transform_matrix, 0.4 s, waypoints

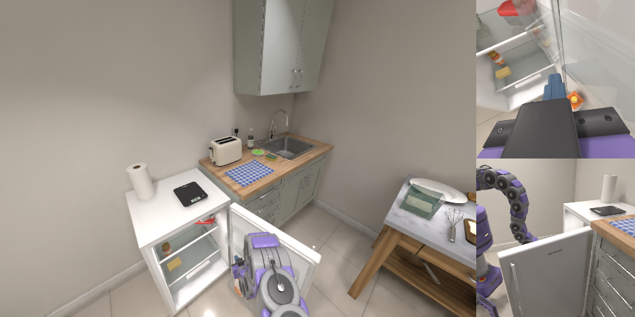R 619 162 108, 81 29 -50, 34 -94 1, 0. Base. Camera 65 145 1075, 88 1 -47, 2 -100 0
matrix: 0.471 0.345 0.812 0.619 0.179 -0.939 0.294 0.162 0.863 0.007 -0.504 0.108; gripper: 0.000
base: 0.000 0.000 0.000

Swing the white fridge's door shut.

matrix: 0.472 0.346 0.811 0.619 0.178 -0.938 0.297 0.161 0.863 0.004 -0.505 0.108
base: -0.005 -0.008 0.000
